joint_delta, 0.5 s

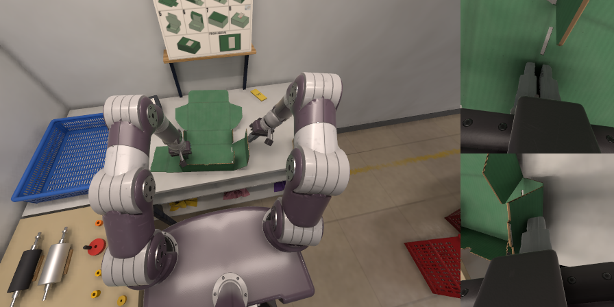R joints 17 25 33 90 47 39 -56, 481 -207 104, 19 43 -88, 4 -90 -43, 0. L joints -9 45 13 100 -5 9 13, 501 123 19, 21 -2 -98, -3 -100 1, 8. Torso joints 688. Base. Head -11 57. Camera 10 -15 750, 53 -11 -84, -20 -98 0

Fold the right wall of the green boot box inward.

R436454498530532503535545 L498502503496462499541498 B500500500
